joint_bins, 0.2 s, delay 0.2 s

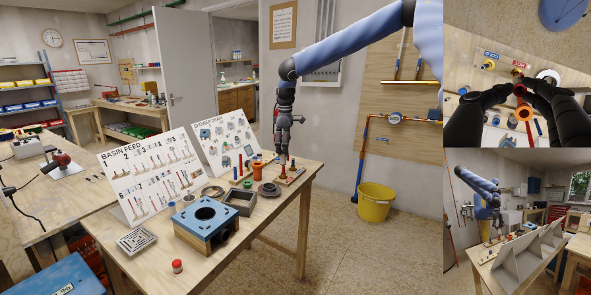R joints 34 132 -61 111 -59 28 30, 249 -859 155, 2 5 -100, 57 82 6, 13, tips 0 -17 175, 15 18 177, -15 19 177. Torso joints 637. Base. Camera 639 89 560, -10 -93 -35, -99 14 -7

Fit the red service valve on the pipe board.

128 128 128 128 128 128 126 0 128 128 128 128 128 128 128 128 128 128 128 128 128
